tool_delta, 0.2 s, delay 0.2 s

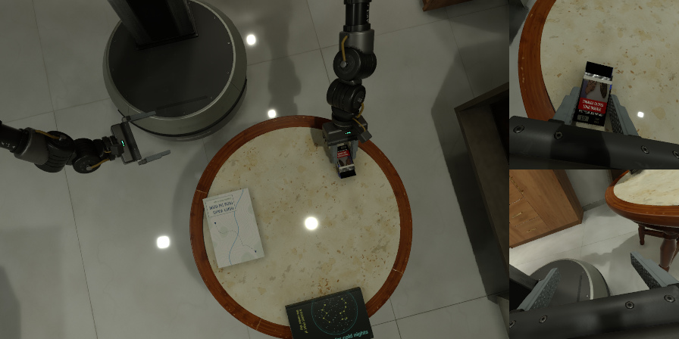R -273 1013 213, 85 37 37, 34 16 -93, 110. L 267 1005 145, 16 76 -63, -97 0 -24, 45. Camera 1492, 1 99 11, 100 -1 0

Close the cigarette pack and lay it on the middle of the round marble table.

L492500493500486500498
